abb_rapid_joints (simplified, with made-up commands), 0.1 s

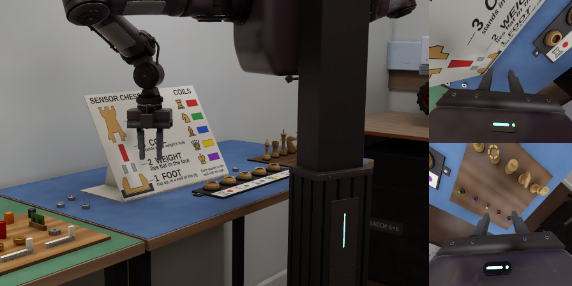R joints 101 66 -122 101 -67 0 64, 439 -359 126, 0 0 -100, 87 -49 0, 50. L joints 90 96 -122 139 -67 -24 95, 233 316 109, 0 -1 -100, -56 -83 0, 34. Torso joints 810. Base. Camera -1252 905 429, 87 -46 -18, -46 -89 0
T_ROB_R: MoveAbsJ [100.7,65.9,-121.9,101.3,-67.4,0.2,63.8], v10, fine, tool0;
T_ROB_R: g_MoveTo 49.8;
T_ROB_L: MoveAbsJ [90.4,95.6,-122.4,139.1,-67.3,-23.5,94.5], v10, fine, tool0;
T_ROB_L: g_MoveTo 34.2;
Set_torso [810.0];
Set_base [0.0,0.0,0.0];

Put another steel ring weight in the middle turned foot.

T_ROB_R: MoveAbsJ [100.6,65.7,-121.9,101.1,-67.3,0.3,63.8], v10, fine, tool0;
T_ROB_L: MoveAbsJ [89.6,106.3,-118.6,134.9,-68.3,-20.0,80.6], v500, fine, tool0;
